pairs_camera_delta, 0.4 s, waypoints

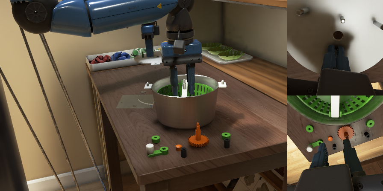R 101 -16 846, 9 93 35, 100 -10 2, 31. L 27 -180 1396, 8 93 35, -10 36 -93, 5. Base. Camera 447, -8 -93 -36

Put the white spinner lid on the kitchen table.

R: position x=+14 y=-54 z=+93 rotation rx=+1.1 ry=+8.1 rz=+3.6 | L: position x=-5 y=+56 z=+73 rotation rx=-1.0 ry=-18.9 rz=-7.4 grip=-5 | base forward=+0 left=+0 turn_left=+0.0
